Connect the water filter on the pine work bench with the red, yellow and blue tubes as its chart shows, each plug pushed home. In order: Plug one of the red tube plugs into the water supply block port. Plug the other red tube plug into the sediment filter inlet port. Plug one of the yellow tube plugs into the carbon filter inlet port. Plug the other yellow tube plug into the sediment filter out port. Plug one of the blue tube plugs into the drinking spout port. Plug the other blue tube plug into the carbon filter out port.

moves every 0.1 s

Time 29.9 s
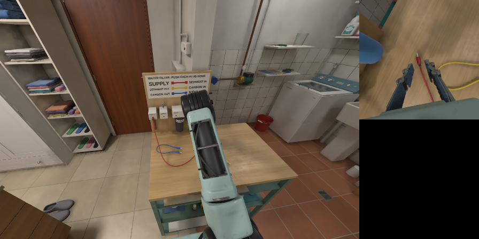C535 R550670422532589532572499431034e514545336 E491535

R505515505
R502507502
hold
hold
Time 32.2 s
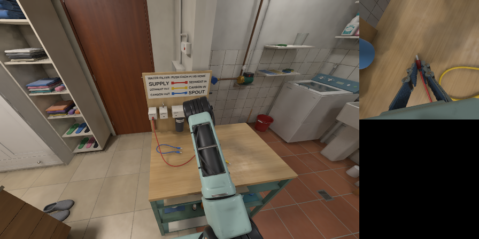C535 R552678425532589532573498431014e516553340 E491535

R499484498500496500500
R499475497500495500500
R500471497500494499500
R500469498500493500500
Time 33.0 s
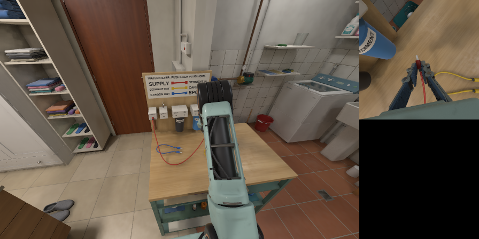C535 R551653424524589539587498451014e524535330 E491535

R500471503500487500500
R501472503500487500500
R501472502500487501500
R501473504500487501500
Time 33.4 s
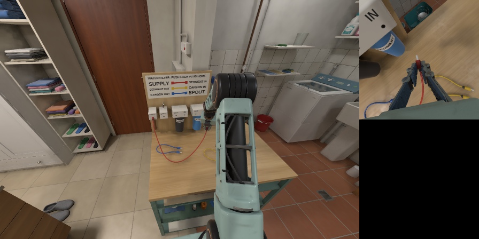C535 R552641424516589543595498469014e534528324 E491535

R500475505500487500500
R500476506500487500500
R500476506500487500500
R501478507500487500500
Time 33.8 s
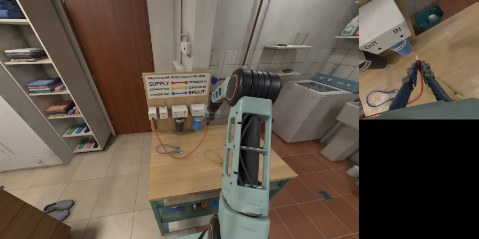C535 R552630427507589545599498489014e542525319 E491535

R500481510499487500500
R498484517499488501500
R498487524500488501500
R498490523500490500500
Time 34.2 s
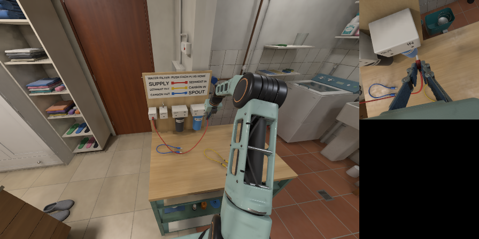C535 R551624435498589545600498507014e549529321 E491535

R498494518500493500500
R498497510
R499499503501499500500
hold
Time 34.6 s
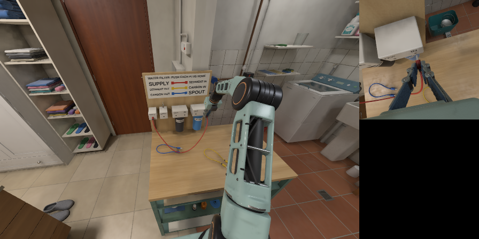C535 R551622438496589545599498512014e550532324 E491535

hold
hold
hold
R499500502
R499500504
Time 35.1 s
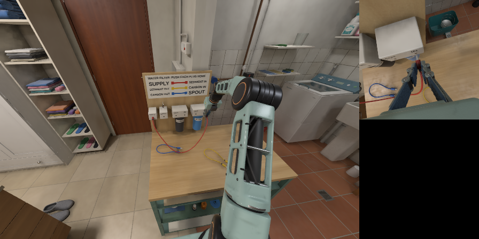C535 R550622439496589545599498512014e550532325 E491535

R499500504
R499500504
R499500504
R500500503
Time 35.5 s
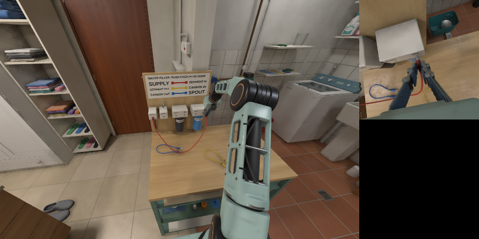C535 R550622441496589545599498512014e550534326 E491535

R500500502
R499500502
R499500503
R499500504
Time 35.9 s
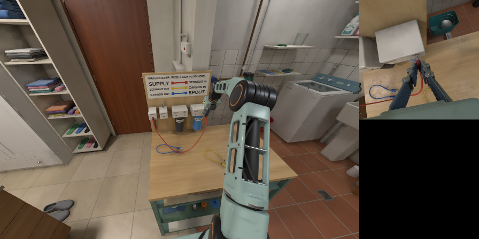C535 R550622441496589545599498512014e550535327 E491535

hold
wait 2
R499500503
R499500504
R499500505
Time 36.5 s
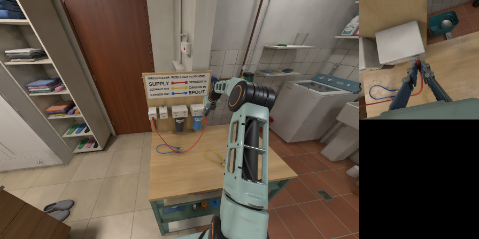C535 R550622442496589545599498512014e550536328 E491535

R499500505
R499500504
R499500505
R499500506
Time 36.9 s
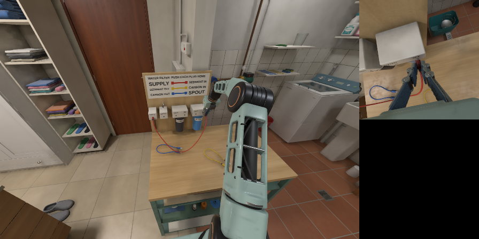C535 R550622443496590544599498512014e549537329 E491535

R498500507
R498500508
hold
R498501508
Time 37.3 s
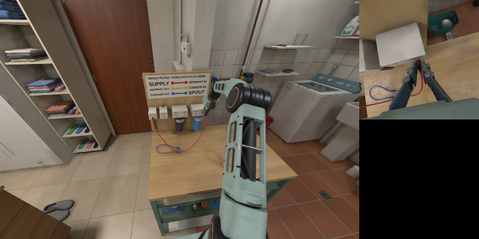C535 R549622444496590544599498512014e549538330 E491535

R498501508
hold
hold
R499500504
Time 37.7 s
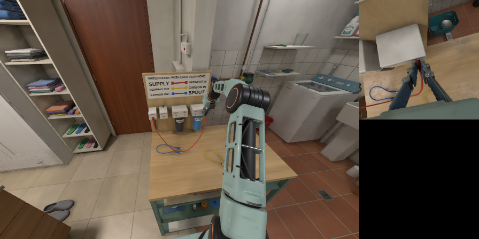C535 R549622445497590544599498512014e549538330 E491535

R499500502
R500500499e505497496
R500500497
hold
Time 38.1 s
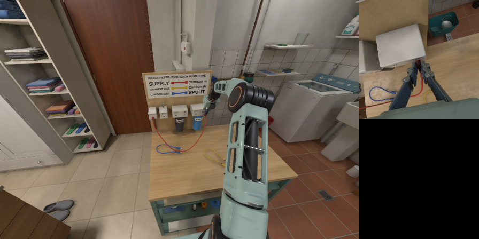C535 R549622444497589545599498511014e550537328 E491535

R500500497
hold
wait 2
R500500498499500500519
R500499498
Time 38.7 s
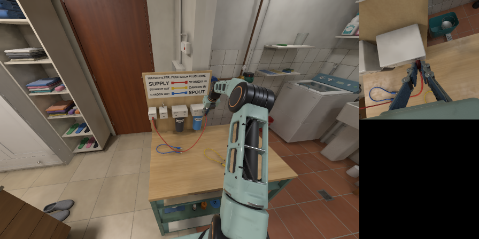C535 R549622444496589545599498511015e550537328 E491535

R500495497
R500489495
R501480491
R502476489
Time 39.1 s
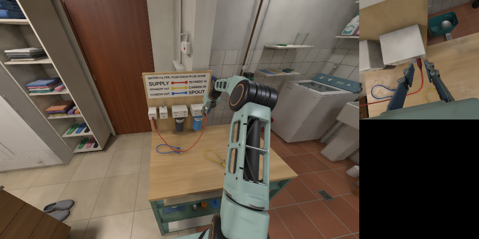C535 R549617441497589545599498511033e550534326 E491535

R502484492
hold
hold
hold
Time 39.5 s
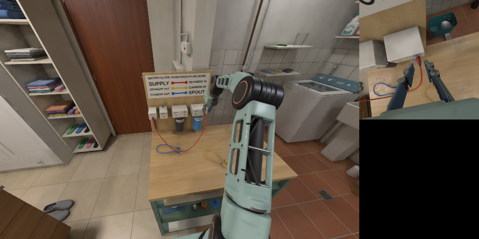C535 R550613440496589545599498511033e550531324 E491535

hold
R502496495500504500500
R505493490500508500500
R507490484500512500500
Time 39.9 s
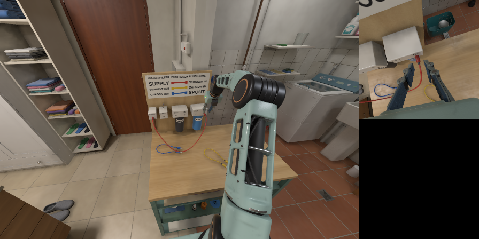C535 R551612438499589545600498506033e549529321 E491535

R509490481500515500500
R510491480499516500500
R511493480499516501500
R510496482499516501500
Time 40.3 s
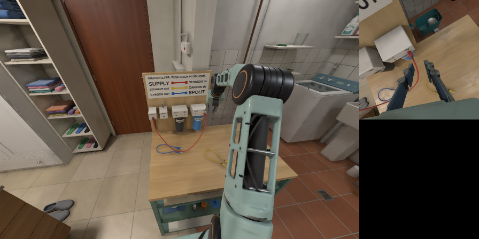C535 R555608429509589544598499482033e544521315 E491535

R509499483499517500500
R509501483499517500500
R510502482499516500500
R512503482499516500500
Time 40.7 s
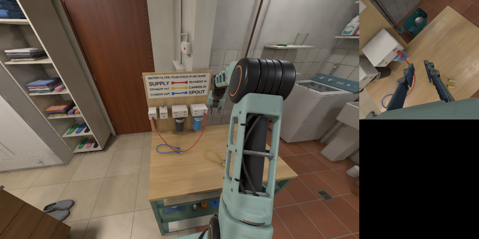C535 R559608422519590540591500458033e539518310 E491535

R513504482499517500500
R512505483500516500500
R512505483500516500500
R513506483499517500500
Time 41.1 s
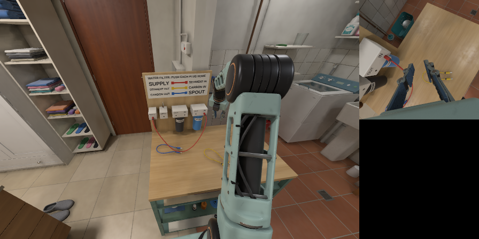C535 R565610414527590534578500437033e535516308 E491535

R513506484499516500503
R512508484499516500500
R512508484499516500497
R511510483499516500500
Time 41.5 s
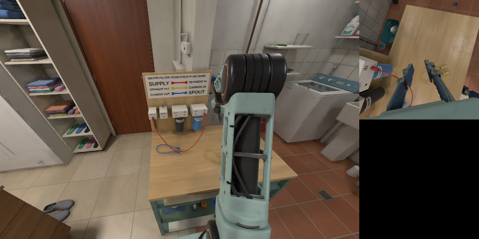C535 R570613407534590525560500420035e532516308 E491535

R511510484500517500500
R509510485500517500500
R508511485499516500500
R507512486499516500500
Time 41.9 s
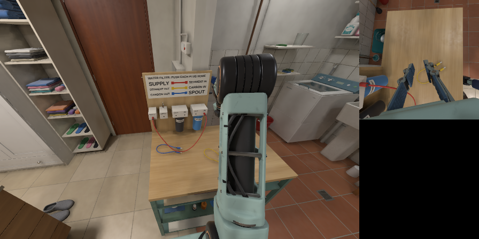C535 R575618400539591516538499408031e530516310 E491535

R507512487500517500500
R504511489500516500500
R503512490499516500500
R502512492500516500500
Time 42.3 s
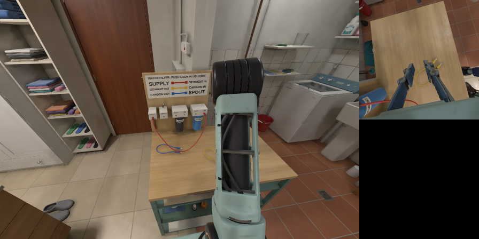C535 R577623395542591505514499401031e528519314 E491535

R501512492500516500503
R500513493500516500500
R499515494500516500500e500511514
R499517495500517500496
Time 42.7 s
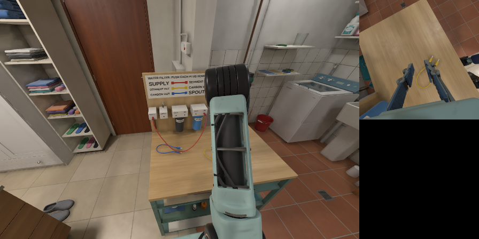C535 R577629392542591495489499401034e527523319 E491535

R500519494499517500500
R498520495500516500500
R498521496500516500500
R500521495500516500500
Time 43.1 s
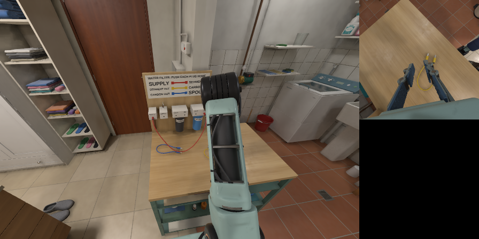C535 R577637390539591484465499407030e526530326 E491535

R500523495500516500500
R499525495500516500503
R499526496500516500500
R500526497500516501500
